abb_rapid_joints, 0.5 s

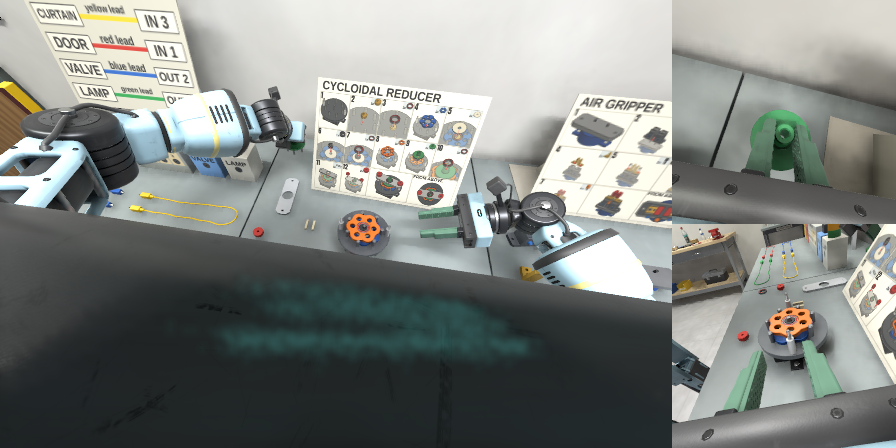R joints 33 44 -37 96 -64 66 -78, 400 -139 968, -5 94 -34, 100 6 0, 40. L joints 85 33 -99 72 -135 45 64, 673 245 946, 68 1 -73, 2 -100 0, 19. Torso joints 519. Base. Camera 77 11 1429, 53 9 -84, 17 -99 0
T_ROB_R: MoveAbsJ [32.7,43.8,-36.6,96.3,-63.7,65.9,-77.5], vmax, fine, tool0;
T_ROB_R: g_MoveTo 39.6;
T_ROB_L: MoveAbsJ [85.0,33.2,-99.0,72.3,-135.2,44.9,63.8], vmax, fine, tool0;
T_ROB_L: g_MoveTo 19.1;
Set_torso [519.0];
Set_base [0.0,0.0,0.0];

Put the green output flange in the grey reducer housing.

T_ROB_R: MoveAbsJ [32.8,43.9,-36.6,96.3,-63.7,65.8,-77.5], vmax, fine, tool0;
T_ROB_L: MoveAbsJ [89.6,47.4,-101.1,98.0,-132.6,42.9,54.3], vmax, fine, tool0;
T_ROB_L: g_MoveTo 0.0;
